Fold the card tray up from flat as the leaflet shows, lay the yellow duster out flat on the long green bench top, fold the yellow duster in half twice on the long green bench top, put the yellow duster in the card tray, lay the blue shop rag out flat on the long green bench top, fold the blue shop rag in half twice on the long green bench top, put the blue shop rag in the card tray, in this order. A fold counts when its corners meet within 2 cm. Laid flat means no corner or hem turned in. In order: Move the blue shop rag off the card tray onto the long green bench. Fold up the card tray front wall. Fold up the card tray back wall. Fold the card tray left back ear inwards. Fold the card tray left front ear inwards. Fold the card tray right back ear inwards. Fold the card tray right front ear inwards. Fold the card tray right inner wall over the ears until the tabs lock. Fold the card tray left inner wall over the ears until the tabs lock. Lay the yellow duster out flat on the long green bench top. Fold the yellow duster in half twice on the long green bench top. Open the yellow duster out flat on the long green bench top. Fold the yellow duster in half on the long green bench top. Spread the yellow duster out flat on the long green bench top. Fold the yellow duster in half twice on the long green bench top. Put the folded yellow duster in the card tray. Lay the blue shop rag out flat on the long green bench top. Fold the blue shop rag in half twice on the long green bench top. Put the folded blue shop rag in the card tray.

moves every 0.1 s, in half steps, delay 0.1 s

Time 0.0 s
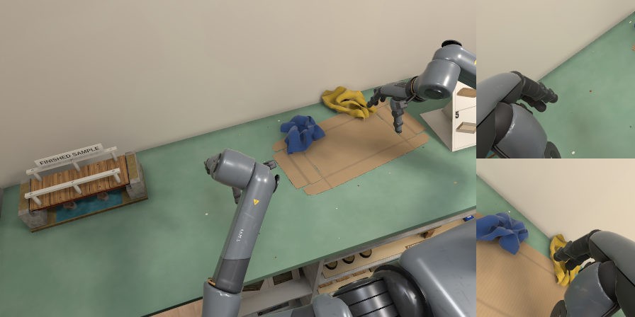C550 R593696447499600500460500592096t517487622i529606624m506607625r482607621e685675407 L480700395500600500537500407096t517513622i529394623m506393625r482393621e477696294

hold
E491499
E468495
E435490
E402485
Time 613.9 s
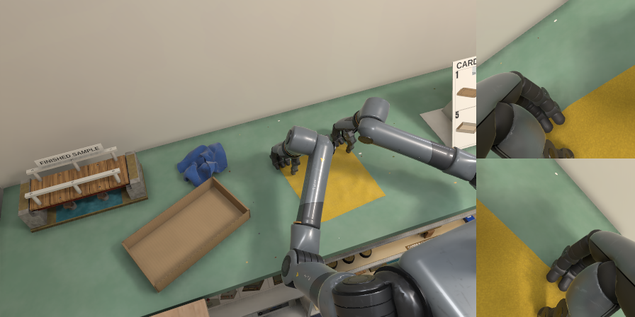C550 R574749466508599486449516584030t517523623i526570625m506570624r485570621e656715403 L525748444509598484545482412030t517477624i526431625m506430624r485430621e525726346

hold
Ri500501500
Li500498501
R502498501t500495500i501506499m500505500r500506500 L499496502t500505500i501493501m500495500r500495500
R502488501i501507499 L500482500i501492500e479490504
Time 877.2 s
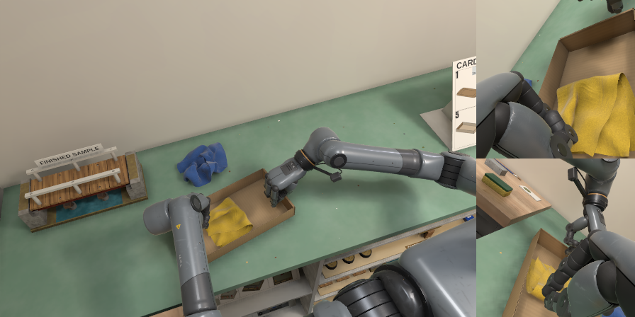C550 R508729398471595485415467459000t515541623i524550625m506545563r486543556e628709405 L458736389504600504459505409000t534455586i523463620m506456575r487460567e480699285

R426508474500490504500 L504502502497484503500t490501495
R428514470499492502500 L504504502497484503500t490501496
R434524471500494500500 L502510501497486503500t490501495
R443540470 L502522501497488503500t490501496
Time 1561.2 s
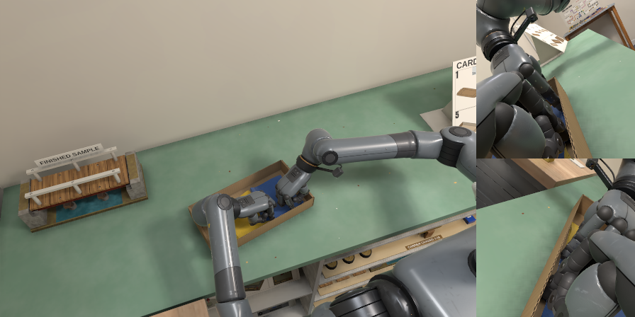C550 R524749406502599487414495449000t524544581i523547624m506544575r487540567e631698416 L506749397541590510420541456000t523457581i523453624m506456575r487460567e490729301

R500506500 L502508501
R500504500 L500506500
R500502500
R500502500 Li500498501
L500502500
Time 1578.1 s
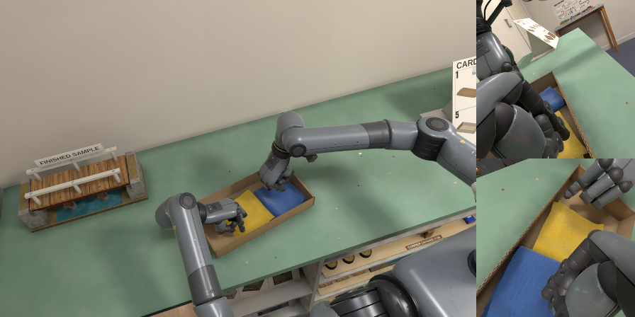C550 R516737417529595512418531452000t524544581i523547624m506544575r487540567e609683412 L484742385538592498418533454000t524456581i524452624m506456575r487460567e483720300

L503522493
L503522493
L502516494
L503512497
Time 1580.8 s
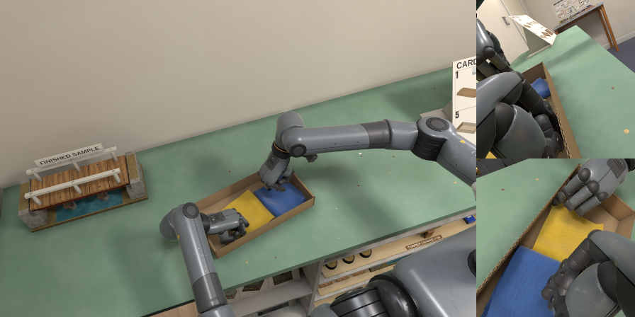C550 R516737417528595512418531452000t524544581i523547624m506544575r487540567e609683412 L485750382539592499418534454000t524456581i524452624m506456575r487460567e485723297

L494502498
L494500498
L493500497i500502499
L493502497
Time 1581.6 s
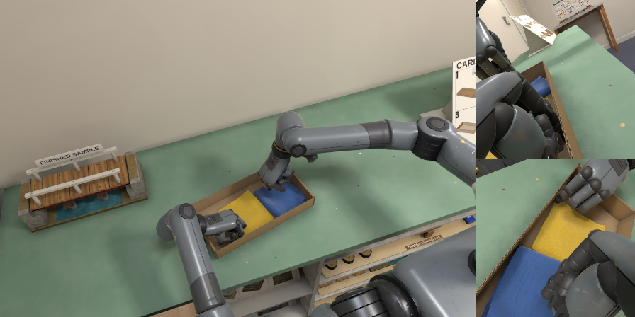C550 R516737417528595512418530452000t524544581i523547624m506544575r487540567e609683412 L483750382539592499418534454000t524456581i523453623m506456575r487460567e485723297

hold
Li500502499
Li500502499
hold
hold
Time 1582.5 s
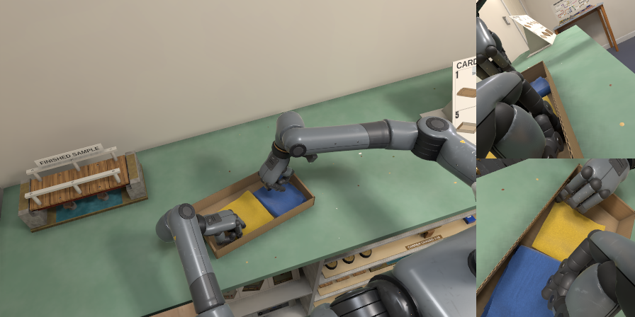C550 R516737417528595512418531452000t524544581i523547624m506544575r487540567e609683412 L483750381539592499418534454000t524456581i523454623m506456575r487460567e485723297

L502482501i500499500
L500476500
L499474502501500503500
L498474506500500504500
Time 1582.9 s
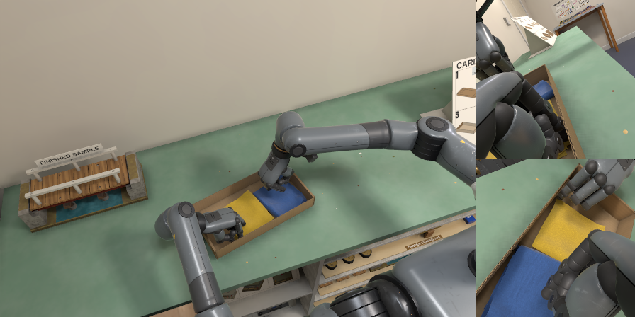C550 R516737417529595512418531452000t524544581i523547624m506544575r487540567e609683412 L483747381539592499418534454000t524456581i523454623m506456575r487460567e484722297

L497476507501498507500
L497476507501498507500
L499476508501498507500
L498476510503498508500
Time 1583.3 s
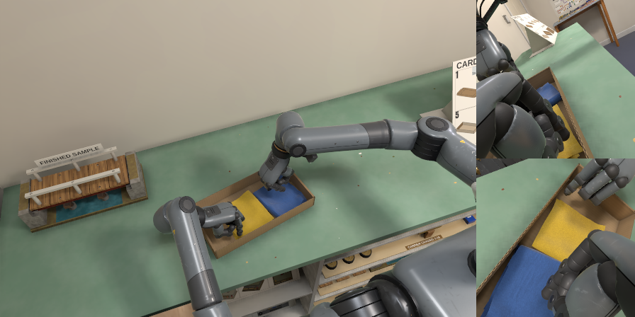C550 R516737417529595512418531452000t524544581i523547624m506544575r487540567e609683412 L482742383534594500417530453000t524456581i523453623m506456575r487460567e483720297

L495478513505498509500
L492480514503498508500
L491482516503498508500
L492484518503498508500
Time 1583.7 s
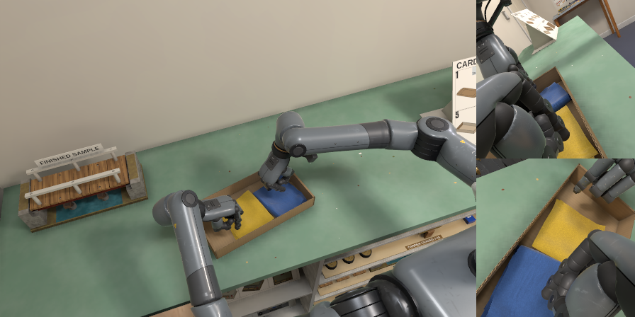C550 R516737417529595512418531452000t524544581i523547624m506544575r487540567e609683412 L481737386529596502416526453000t524456581i523453623m506456575r487460567e481718298

L494484519504498506500
L493484517504498506500
L493484517506500507500
L492484518506500507500
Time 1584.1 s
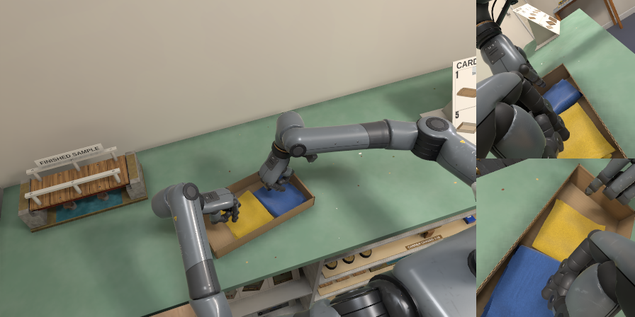C550 R516737417529595512418531452000t524544581i523547624m506544575r487540567e609683412 L479733390524597505415523452000t524456581i523453623m506456575r487460567e480716301

L493486517504498506500
L494488515504498506500
L495490511502498505500
L497492507
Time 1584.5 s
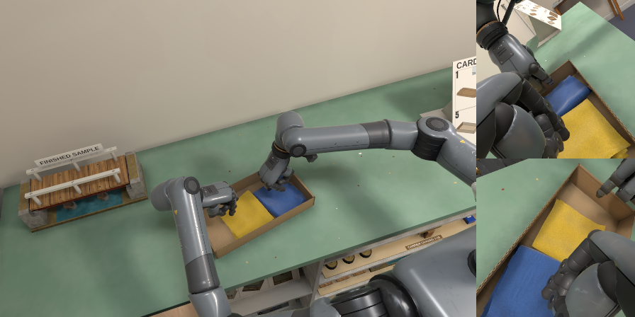C550 R516737417529595512418531452000t524544581i523547624m506544575r487540567e609683412 L477730393519598509414521453000t524456581i523453623m506456575r487460567e480715303

L498496504502500501500
L500500500502500501500
hold
L500500500
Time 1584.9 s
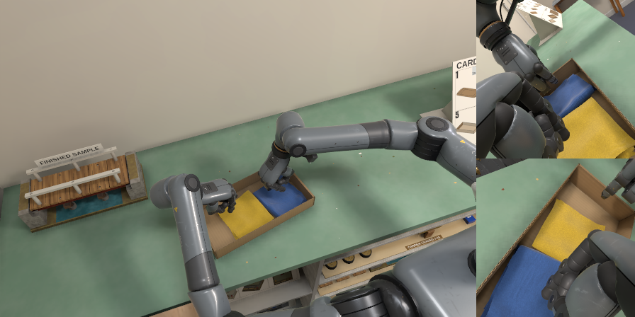C550 R516737417529595512418531452000t524544581i523547624m506544575r487540567e609683412 L477729394518598510414520452000t524456581i523453623m506456575r487460567e479715304

R500498500 L500498500
R502488501499500502500 L498490499
R506474502498502506500 L494482498
R512458503496504509500 L493472495
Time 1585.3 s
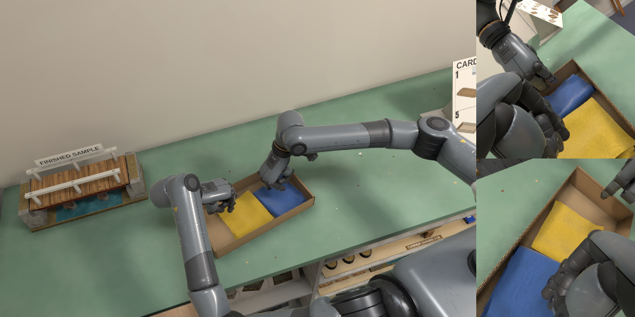C550 R516735417528595511418530452000t524544581i523547624m506544575r487540567e610683412 L476728394518598510414520452000t524456581i523453623m506456575r487460567e479714304

R516450502495504511500 L492466492500498500500
R524450504496508514500 L489464489500496500500
R531456504496512516500 L486468486500494500500
R540464502496516516500 L485470483500492500500
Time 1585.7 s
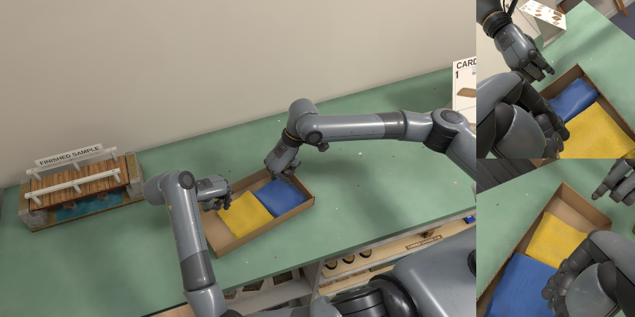C550 R520725418519598508413520455000t524544581i523547624m506544575r487540567e618681416 L474721392518598510415520451000t524456581i523453623m506456575r487460567e478712304

R548472500496518516500 L487472479500490500500
R552476500496520516500e584502516 L487476475500488500500
R554478501496520516500 L484480472500486500500
R552478500496518516500 L484480470500484500500
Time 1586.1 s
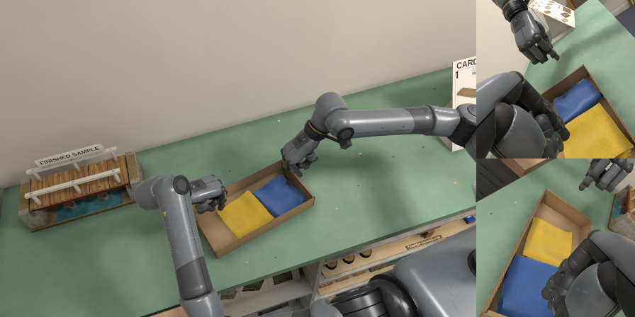C550 R530719418508600503406508468000t524544581i523547624m506544575r487540567e635682420 L471716388517598512420520444000t524456581i523453623m506456575r487460567e477710300

R552478500496518516500 L484482470500486500500
R552478500496520516500 L484482470500486500500
R551478502496520516500 L485480472498484499500
R550480499495518513500 L487482473498486499500
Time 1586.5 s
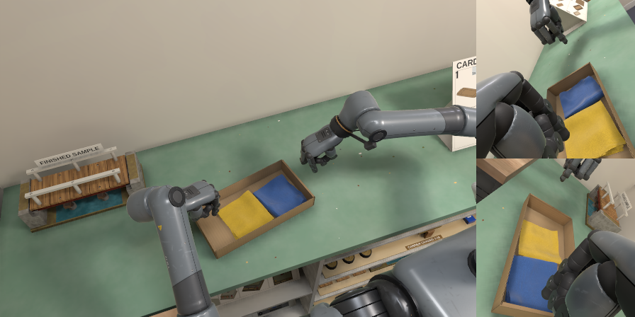C550 R541715418495600500402496482000t524544581i523547624m506544575r487540567e653683420 L467712381515598514427521435000t524456581i523453623m506456575r487460567e478710293

R544484499495516511500 L488486476500488500500
R533488499499512508500 L491490481500490500500
R522492498500508506500 L493492486499494502500
R513496501
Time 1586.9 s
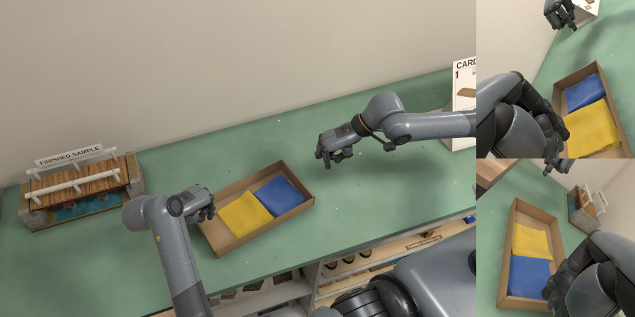C550 R550711417487599500401487493000t524544581i523547624m506544575r487540567e667684417 L465709376514598515433520429000t524456581i523453623m506456575r487460567e479709288

R504498502e507492499 L498498499
hold
hold
Li500502500
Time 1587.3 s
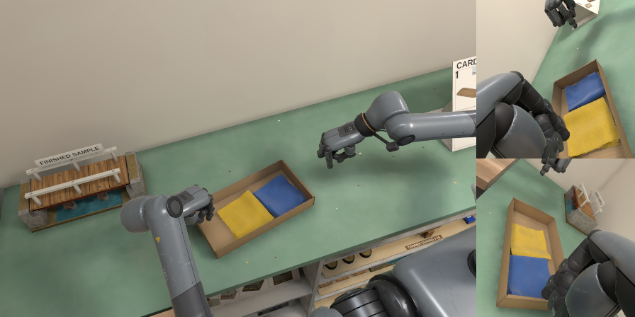C550 R550711418486599499401486494000t524544581i523547624m506544575r487540567e669683416 L464708376513598515433520429000t524456581i523453623m506456575r487460567e479709287

Lt500500507i501493502m500500504r500500501
Lt498509528i502473505m500494522r500501513
Lt495533542i504456504m500471543r500492537
Lt494551533i505451498m500448543r497456552
Lt496546516i503465495m500448527r495439541
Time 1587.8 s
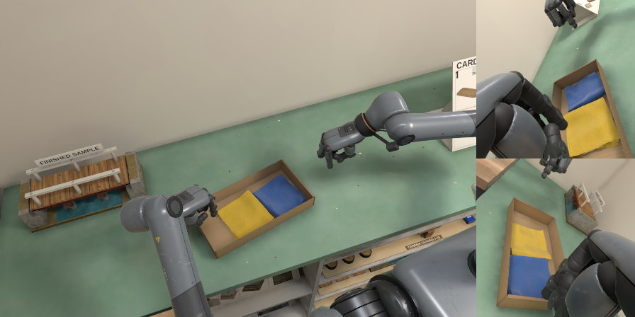C550 R551711418487599499401487494000t524544581i523547624m506544575r487540567e669683416 L464708376513598515433520429007t522464607i526429628m506451598r487461582e478709287

Lt498530500m500466509r496448518
Lt499513498m500481500r497469500
Lr499486498
Lm500495499
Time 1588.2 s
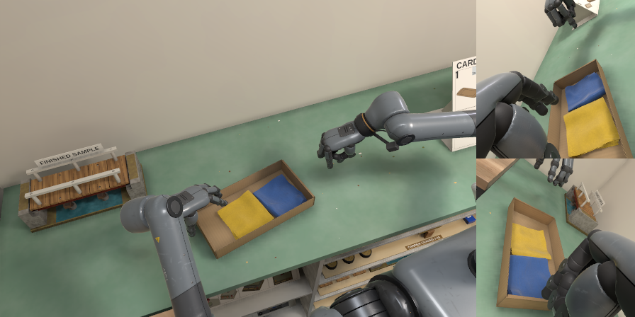C550 R551711418487599499401487493000t524544581i523547624m506544575r487540567e669683416 L464708376513598515433520429096t517511622i529397624m506398625r483400622e478709287

hold
hold
Rt500501505i501509503m500500504
Rt498491529i502524505m500504521r500498513
Rt495467542i504543503m500527542r500513540
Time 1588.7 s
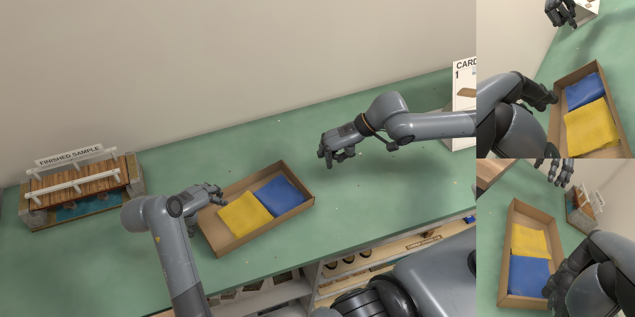C550 R550711418487599499401487493000t524545583i524552625m506543577r487540567e669683416 L464708376513598515433520429096t517513622i529396624m506393624r482393621e478709287

Rt494448535i505548498m500552544r497544552
Rt495452516m500553528r495561540
Rt498474501m500535508r496550516
Rt499488497i501509497m500517499r497529500
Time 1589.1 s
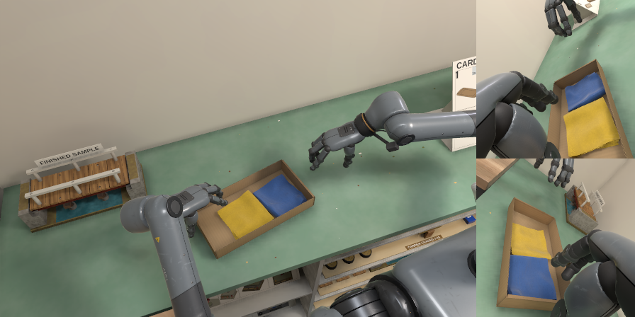C550 R550711418487599499401487493085t517495624i528600626m506594626r484587623e669683416 L464708376513598515433520429096t517513622i529396624m506393624r482393621e478709287

Rt500494498m500510499r499513498
Rt500496499
Rm500503500
hold
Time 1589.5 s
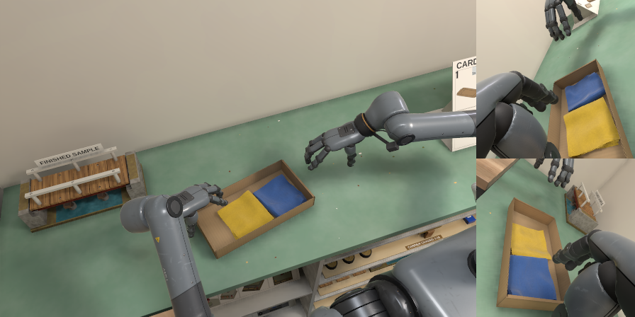C550 R550711418487599499401487493096t517487622i529603625m506607625r482606621e669683416 L464708376513598515433520429096t517513622i529396624m506393624r482393621e478709287

hold
hold
hold
hold
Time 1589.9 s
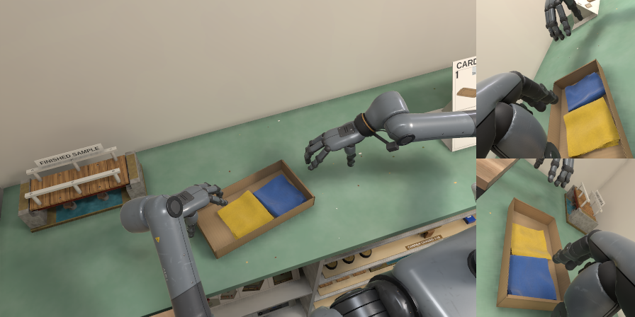C550 R550711418487599499401487493096t517487622i529603625m506607624r482606621e669683416 L464708376513598515433520429096t517513622i529396624m506393624r482393621e478709287

hold
hold
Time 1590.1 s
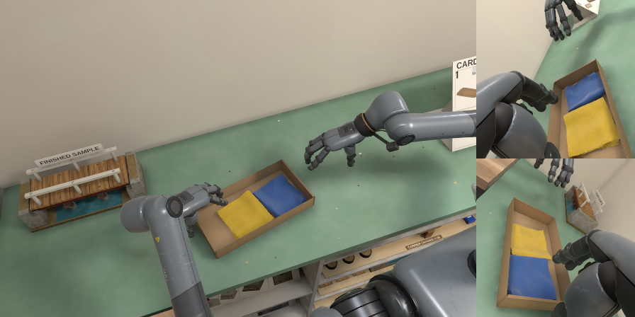C550 R551711418487599499401487493096t517487622i529603625m506607624r482606621e669683416 L464708376513598515433520429096t517513622i529396624m506393624r482393621e478709287

hold
hold
hold
hold
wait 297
done
